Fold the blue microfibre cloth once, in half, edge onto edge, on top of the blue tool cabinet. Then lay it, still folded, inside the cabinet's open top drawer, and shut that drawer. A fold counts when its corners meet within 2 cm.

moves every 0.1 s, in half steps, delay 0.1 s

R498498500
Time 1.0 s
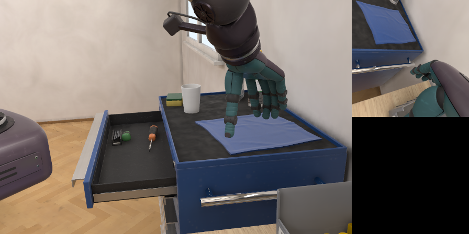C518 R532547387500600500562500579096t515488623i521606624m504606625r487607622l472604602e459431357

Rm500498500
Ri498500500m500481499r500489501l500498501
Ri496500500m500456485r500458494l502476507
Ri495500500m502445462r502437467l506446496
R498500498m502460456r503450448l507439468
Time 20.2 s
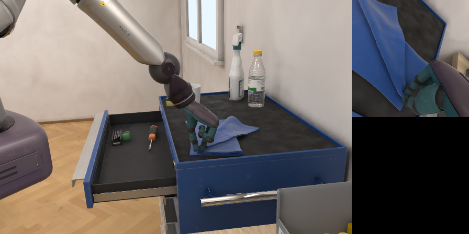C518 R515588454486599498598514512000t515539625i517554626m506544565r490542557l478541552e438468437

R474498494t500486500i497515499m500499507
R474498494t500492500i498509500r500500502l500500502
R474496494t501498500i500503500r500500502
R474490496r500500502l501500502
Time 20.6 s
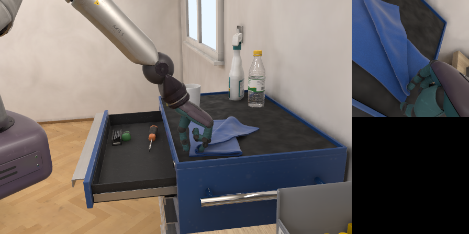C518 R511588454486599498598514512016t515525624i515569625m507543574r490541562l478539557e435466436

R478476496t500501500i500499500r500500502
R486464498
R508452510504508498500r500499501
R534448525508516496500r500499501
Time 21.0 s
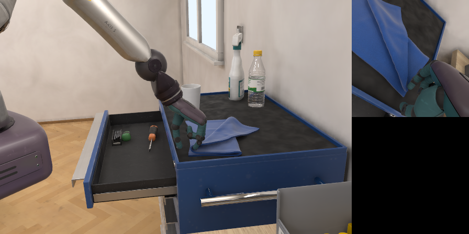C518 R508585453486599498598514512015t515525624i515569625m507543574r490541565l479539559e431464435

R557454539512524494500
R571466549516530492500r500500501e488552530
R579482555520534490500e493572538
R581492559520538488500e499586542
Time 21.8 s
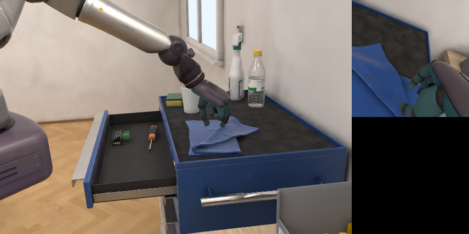C518 R529577471498598519598506479015t515526624i515569625m507543574r490540566l479539559e427482444

R581504559520540488500
R581504559522540488500
R581504559522540488500
R581502559522540488500
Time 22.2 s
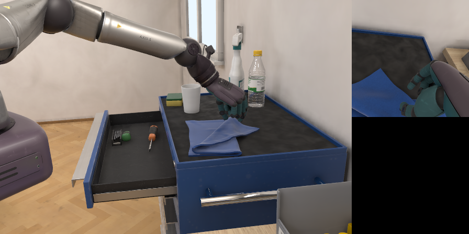C518 R544577482511595530590503457015t515526624i515569625m507543574r490540566l479539559e433499448

R579504559520538488500
R573506555520536488500
R559514543516530490500
R544522531514522492500
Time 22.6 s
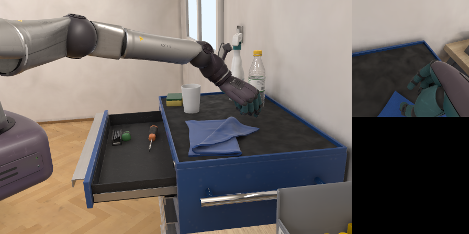C518 R558578493524590537579504438015t515526624i515569625m507543574r490540566l479539559e446514447

R524530516
R512532506
R502524500502502500500
R500512498
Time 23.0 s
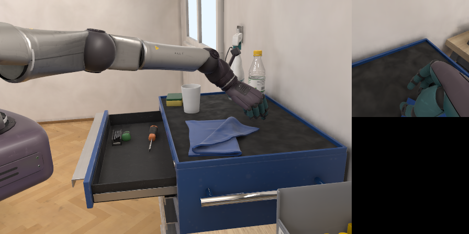C518 R564582498531587539572505431015t515526624i515569625m507543574r490540566l479539559e455521443

hold
hold
hold
R500516490500502500500
R500532484500504498500
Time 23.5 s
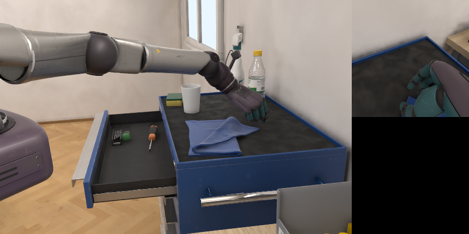C518 R564584498531587539572506431015t515526624i515569625m507543574r490540566l479539559e456522443

R500540484
R498536490
R498524494
hold
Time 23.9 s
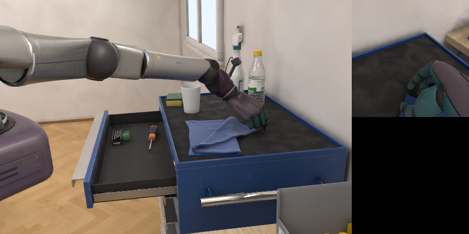C518 R564590496532586538571505430015t515526624i515569625m507543574r490540566l479539559e456525442

hold
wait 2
R500508498
R500510498
Rt500499501
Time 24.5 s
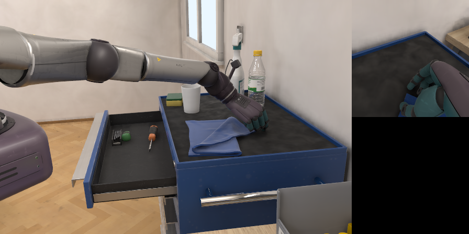C518 R564591496533586538571504430015t515526624i515568625m507543574r490540566l479539559e457526442

R498510498i500501501
hold
Ri499502501
Rt499500500i499503501
Rt499507500i499497501
Ri500496500
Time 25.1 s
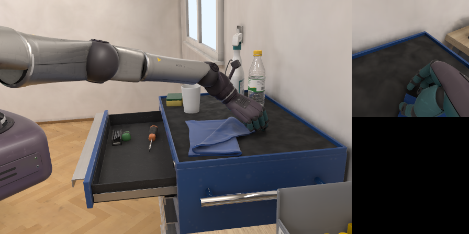C518 R564591496533586538571504429015t516525625i515567625m507543574r490540566l479539559e457526442

Rt499507500i500494500
Rt500507499i501492499
Rt499507499
R496512502t499506499i500492499
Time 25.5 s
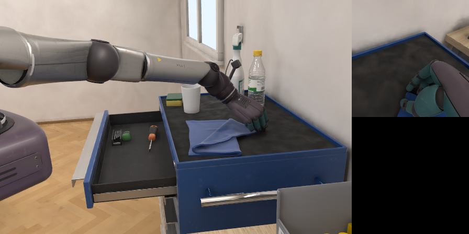C518 R564591495533586538571504429006t516532625i516563626m507543574r490540566l479539559e457526441

R496512500t499505500
Rt499504500i500495500
Rt499504500i501495500
R496514500t499505500i501494500
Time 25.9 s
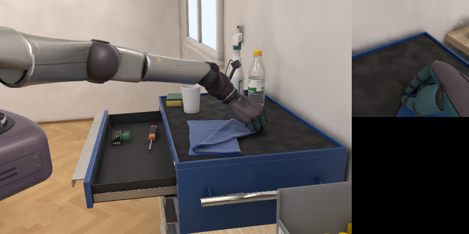C518 R564591496533586538571504430000t517538625i516557626m507543574r490540566l479539559e457526441

R496514500t498507500i501493499
Rt498508499i501492498
Rt499506498
Rt499513496i502484495m500500498r500500498l500500499
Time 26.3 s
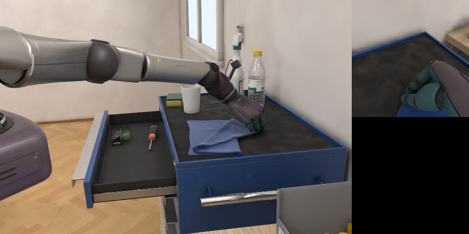C518 R564591496533586539571504430000t517540626i516556627m507543574r490540566l479539559e457526441

Rt499519493i503479492m500500497r500500497l500500497
Rt500520493i504479492m500500497l501500497
Ri503479492m500500497r500500497
Rt499520493m500500497r500500497l501501498
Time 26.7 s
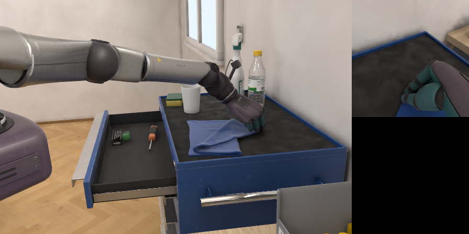C518 R564591496533586539571505430000t517541626i516555626m507543571r490540563l479539557e457526441

R496512498m500500497l500500498
Rm500500497r500500497l500500498
Rm500500497l500500498
R496514498500500502500m500500497r500501497l500501498
Rm500500497l500501498
Rr500501498
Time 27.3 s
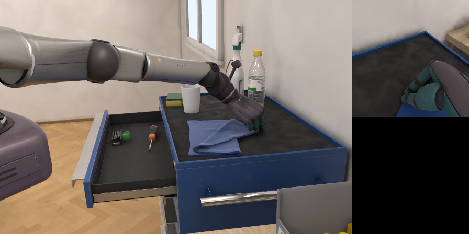C518 R564591496533586539571505430000t517541626i516554626m507543565r490541558l479540553e457526441

Rm500501498l500501499
Rr499501499l500501499
Rm500501499
Rr499501499
Rr500501499
R494492500498498502500
R482478506496494504500
R468454513494488504500
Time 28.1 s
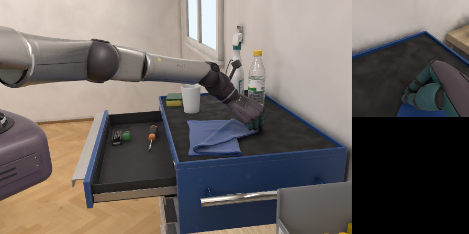C518 R564591496532586539571505430000t517540626i516554626m507545563r490543556l478542551e457526442

R454428519492482506500t500518494i503482493
R442410523490478506500t499513496i502486496
R434406529486472508500t499512496i502487496m500500501
R423412535484468510500t499513496i502485495r500500501l500500501
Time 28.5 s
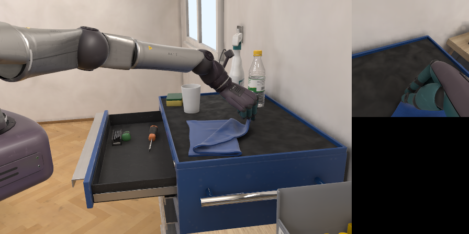C518 R557581499526589538577504436000t517541626i516555627m507545563r490543556l478542551e449517445

R415422541482464512500t499511497i502486496
R409438545482462512500t499512496e450442507
R407456545482460512500m500500501l501499501e452458505
R405476544482460512500r500500501
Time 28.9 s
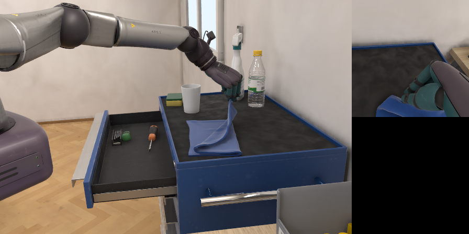C518 R543568506514593533588504452000t517540626i516554626m507545564r490543557l478542552e439505448

R405498544480460512500
R407520545482460512500
R415540541484464510500
R427554533486470510500
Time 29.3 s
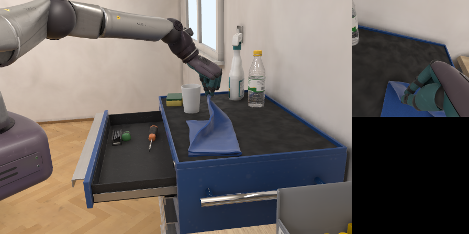C518 R526567513501597524596505474000t517539626i516553626m507545565r490542558l479541553e432501448

R442562525488476508500
R456560519492482506500
R470550514494486504500
R480532508
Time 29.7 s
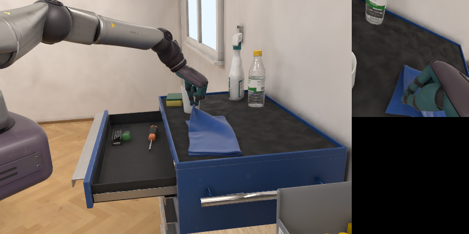C518 R515576518493599516599508488000t517539626i516553626m507545565r490542558l479541553e430504449

R490516502
hold
hold
hold
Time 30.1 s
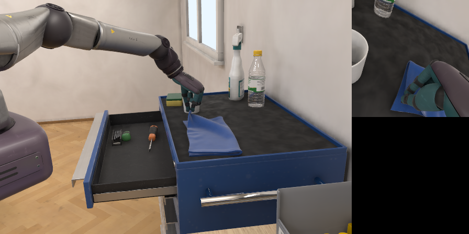C518 R513581520492599514599509492000t517539626i516553626m507545565r490542558l479541553e430506449

hold
R496514502
R492530506
R490540506
R492538504
R494524500
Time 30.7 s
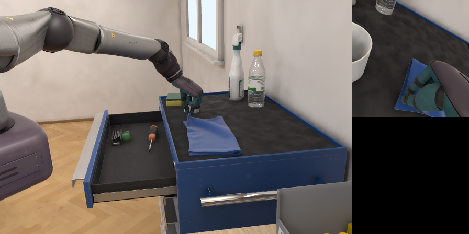C518 R512585521492599514599509492000t517539626i516553626m507545565r490542558l479541553e430509449

hold
hold
hold
hold
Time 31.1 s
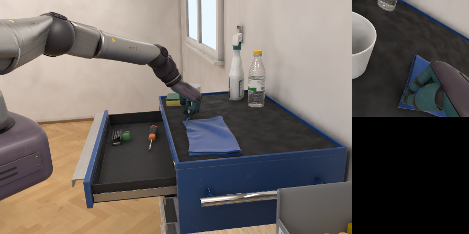C518 R511588521492599514599509492000t517539626i516553626m507545565r490542558l479541553e431511449

R496498496t499510497i502491497m500500501r500500501l500500501
R490498498t498499499i500503500m500499505r500498503l501499503
R480498498t498486499i499516500m500499508r500500504l500499503
R474498500t498483498i498521500m500499508r500499506l501498504e476506502
R468498499t499484498i499519498r500499505
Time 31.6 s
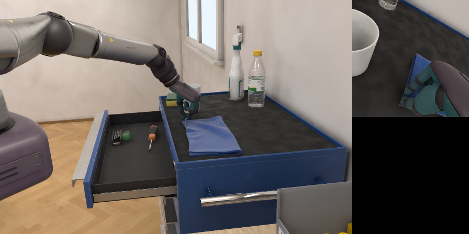C518 R509588521492599514599509492005t516532626i516560627m507543571r490542561l479540556e429510449

R466500499t499492499i499509499l500499503
R466498499t500497500
R466498499
R466496499l500501501
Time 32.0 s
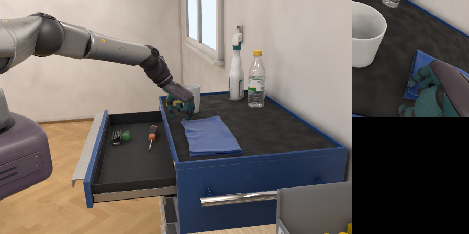C518 R503588522492599514599509492024t515520624i515574625m507543574r490540566l479538559e424510449

R470492500
R476480500
R482470498500498500500
R494468498498488500500
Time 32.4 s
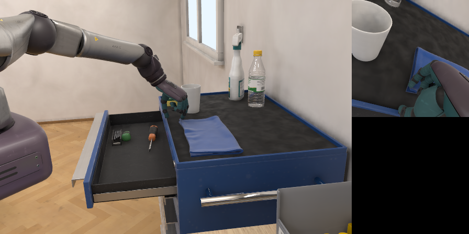C518 R498587522492599514599509492024t515520625i515574625m507543574r490540566l478539560e420509449

R506476496496478498500
R516482496496468496500
R522482496494462494500
R524480496494458494500
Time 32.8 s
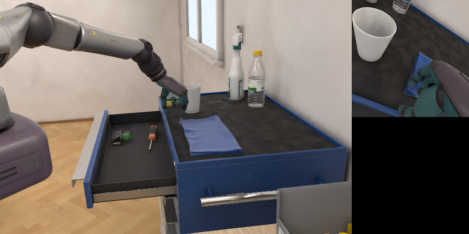C518 R499583522492599511600508505024t515520625i515574625m507543574r490540566l478539560e419505449

R526480494494456494500
R526482496494454494500
R524484496494454494500
R524488496494454492500
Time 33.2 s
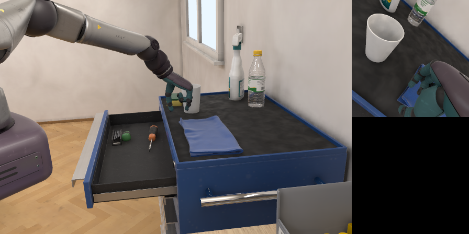C518 R503580522493600505595505530024t515520625i515574625m507543574r490540566l478539560e422499448

R524490496494454492500e534470493
R524496494494454494500e542474493
R524498496494454494500
R526500494494454494500
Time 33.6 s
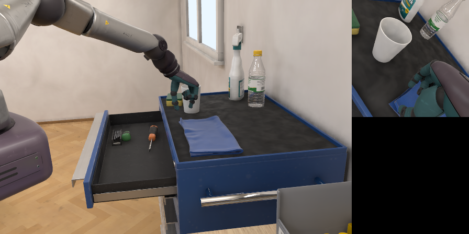C518 R507579521497600499584503554024t515520625i515574625m507543574r490540566l478539560e428493447

R524500494494454494500
R524500494494454494500
R524500496494454494500
R524500494494454494500
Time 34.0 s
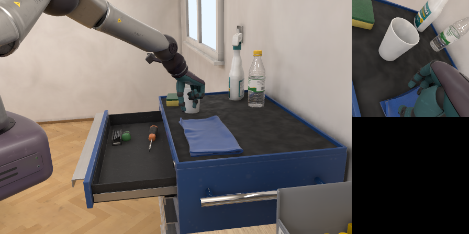C518 R512580521501600495566503575024t515520625i515574625m507543574r490540566l478539560e437488445

R524498496494454494500
R524498494494454494500
R524500494494454494500
R524500494494454494500
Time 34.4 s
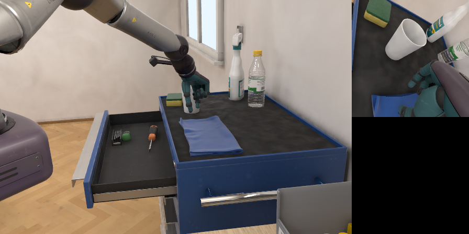C518 R516580521507599492544504590024t515520625i515574625m507543574r490540566l478539560e449485442

R524500494494456494500
R524500494494456494500
R522500494496458494500
R520500494496462496500
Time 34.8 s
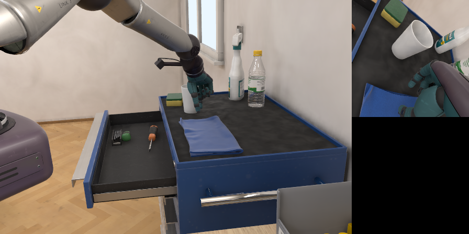C518 R520580520513599491519507598024t515520625i515574625m507543574r490540566l478539560e459486438

R516502494496468496500
R512510494498478498500
R506518496
R502516496500494500500
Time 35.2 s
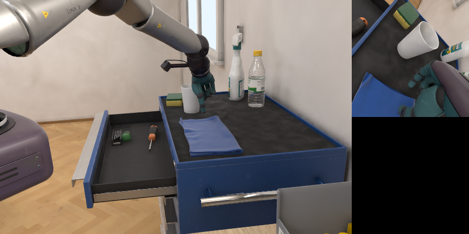C518 R523581520517598491502509600024t515520625i515574625m507543574r490540566l478539560e465489436

hold
hold
R500498496
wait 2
R492506496500496506500
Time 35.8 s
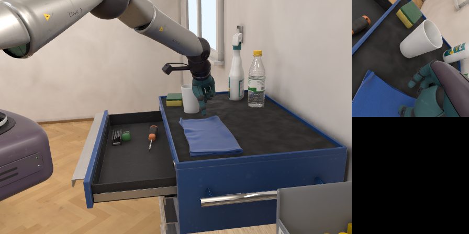C518 R523583520517598491500509600024t515520625i515574625m507543574r490540566l478539560e467491435

R486516496500492510500
R482526494500490514500
R482528494500490512500
R486528494
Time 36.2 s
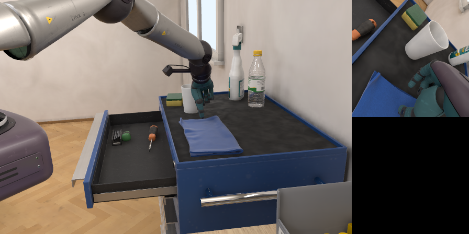C518 R521586520512599491496509599024t515520625i515574625m507543574r490540566l478539560e468493435

R490528496500496504500
R496520496
R500508496502500502500
hold
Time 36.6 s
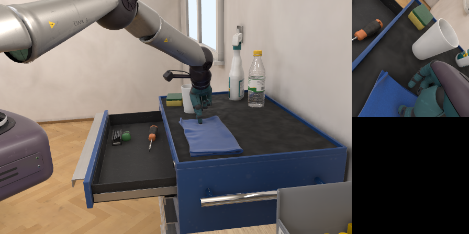C518 R519590520510599492493509599024t515520625i515573625m507543574r490540566l478539560e470496435

Rt500501500
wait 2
R500502498
hold
R500504496
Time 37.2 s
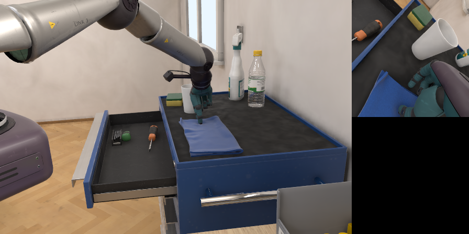C518 R519590519509599492493508599023t515520625i515573625m507543574r490540566l478539560e471496435

Rt500501499
hold
Ri501500500
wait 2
Rt500504500i500496500
hold
Rt500504501
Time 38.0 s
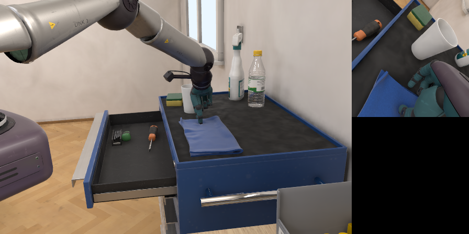C518 R519590520509599493494508599022t515521624i515573625m507543574r490540566l478539560e471497434

R498502496498500500500t500503501i500495500
Rt500504500
R498504496t500505500i500495500
Rt500506500i500495500
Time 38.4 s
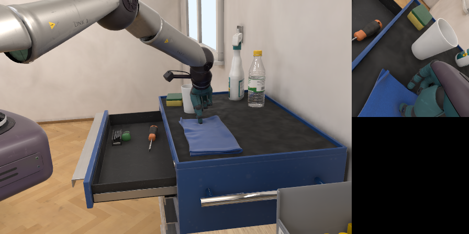C518 R519590520509599492494508599017t515524625i515569625m507543574r490540566l478539560e471497435

Ri500495500
Rt500506500i500494500
R500506496t501507500i501494500
Rt501507500i501494500
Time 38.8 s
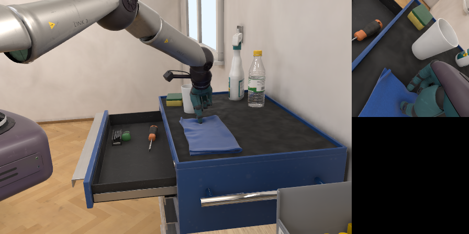C518 R519590519509599492494509599011t514528625i515564626m507543574r490540566l478539560e470497435

Rt501508499i501493500
R500504496t501503499i501493500
Ri501493500
Ri501492499
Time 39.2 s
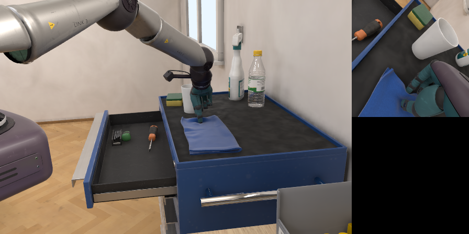C518 R519590519509599492494509599004t514532625i516558626m507543574r490540566l478539560e470497435

Ri501492498
Rt501504499i500495498
R498504496t501510498i501492498m500500499r500500499l501500499
Rt502516496i502487495m500500497r500500497l501500497
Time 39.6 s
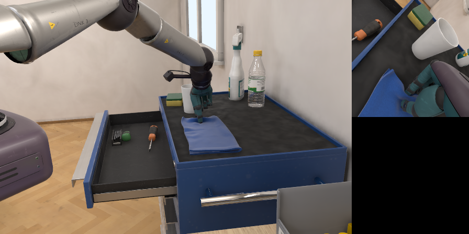C518 R519590520509599492493509599002t514531625i517551626m507543574r490540566l478539560e470497435

Rt502519495i503484494
Rm500500497r500500497l501500497
Rm500500497r500500497l501500498
Rm500500497l500500498
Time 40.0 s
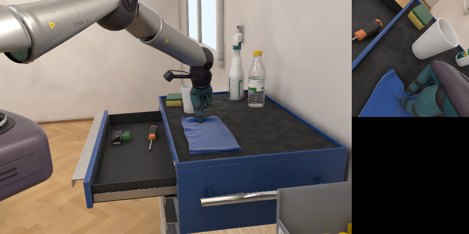C518 R519590519509599492494509599000t514533625i517551625m507543571r490540563l479539557e470497435

Rt502518494m500500497r500500497l500500498
R500494494i503484493m500500497l500500498
R500482486m500500497r500501497l500501498
R500466474m500500497l500501498
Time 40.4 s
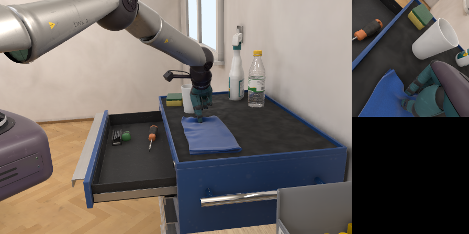C518 R519590519509599492494509599000t514533625i517551625m507543567r490540559l479539554e470497435

R503450460
R503436448502498502500t502517495m500501498r499501499l500501499
R503424434l500501499
R505412422500498504500m500501499r500501499
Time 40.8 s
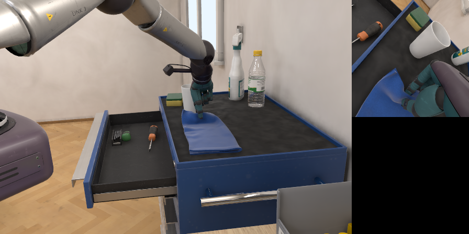C518 R520584514509599492493509599000t514533625i517552626m507544564r490541557l479541552e471486432

R505402412498498504500m500501499r500501499l500501499
R505396408498496506500
R506394406r500501499
R508394404500496506500e485412438
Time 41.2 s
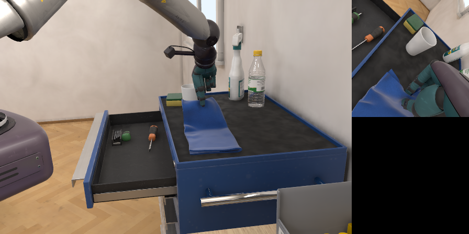C518 R521568501507599492492508599000t514534625i517552626m507545563r490542556l478542551e471469422

R508394404e479418438
R508394404498498506500
R506394406498498506500
R506394404498496506500
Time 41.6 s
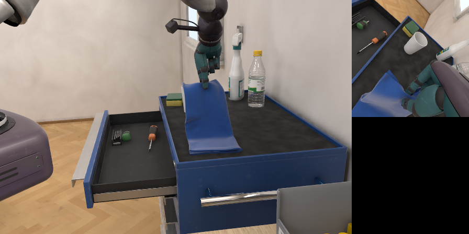C518 R522551485505600493490508599000t514534625i517552626m507545563r490543556l478542551e468453411

R504396404
R498400406498496504500
R483412410498498504500
R465428415498498504500
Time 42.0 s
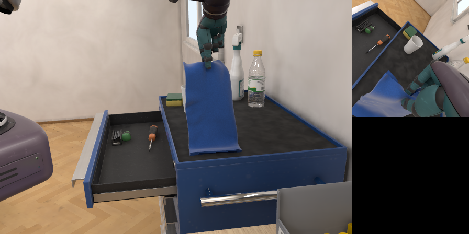C518 R522533469503600492488508599000t514534625i517552626m507545563r490543556l478542551e463442399

R441450421
R419468429
R401484432
R391492434
